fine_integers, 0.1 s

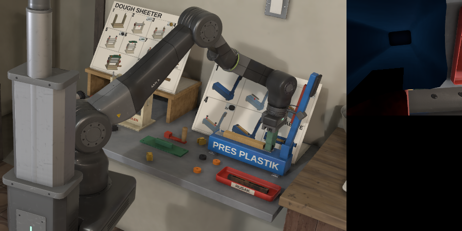R 526 -475 83, 0 0 -100, -97 25 0, 25. Base. Camera -1113 -568 866, 88 24 -40, 30 -95 10
52580,-47473,8278,-19274,24791,8,2471,0,0,0

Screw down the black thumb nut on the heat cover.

52494,-47479,8269,-13566,28324,24,1330,-4,1,-4
